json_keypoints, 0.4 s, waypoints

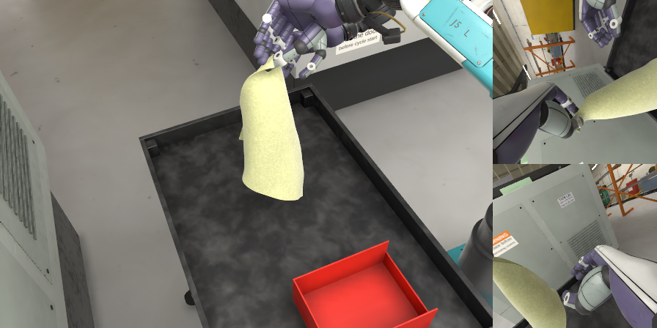R 533 -251 1125, 68 63 -37, 68 -73 0, 32, tips 15 24 122, 21 71 123, 4 71 123, -13 72 119, -27 73 108. L 628 -132 1255, 82 18 -54, -18 98 6, 0, tips 16 -43 122, 22 -56 121, 4 -47 123, -12 -48 120, -28 -50 106. Camera 853 438 1698, -19 -64 -74, -93 36 -8
{"right": {"points": [451.2, -326.8, 1168.8, 514.9, -231.6, 1124.5, 550.5, -269.7, 1124.5], "thumb": [15.0, 24.0, 121.7], "index": [20.7, 71.1, 123.1], "middle": [3.7, 71.2, 122.8], "ring": [-12.6, 71.9, 119.3], "little": [-27.3, 73.4, 107.8]}, "left": {"points": [529.2, -154.2, 1320.4, 625.7, -122.6, 1255.7, 629.3, -142.2, 1254.6], "thumb": [16.0, -42.5, 122.2], "index": [21.7, -56.0, 121.4], "middle": [3.7, -47.1, 123.2], "ring": [-12.0, -47.5, 119.8], "little": [-27.9, -50.1, 106.0]}}

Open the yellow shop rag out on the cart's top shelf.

{"right": {"points": [450.6, -327.0, 1168.5, 514.1, -231.7, 1124.1, 549.8, -269.9, 1124.0], "thumb": [15.2, 24.0, 121.7], "middle": [4.4, 71.2, 123.3], "ring": [-12.6, 72.0, 119.3], "little": [-27.3, 73.2, 108.2]}, "left": {"points": [517.7, -145.3, 1306.5, 624.9, -111.1, 1263.6, 627.8, -130.6, 1259.8], "thumb": [18.3, -64.1, 111.8], "index": [20.5, -44.3, 117.2], "middle": [4.7, -40.8, 120.0], "ring": [-12.5, -48.3, 119.8], "little": [-27.8, -50.4, 106.5]}}
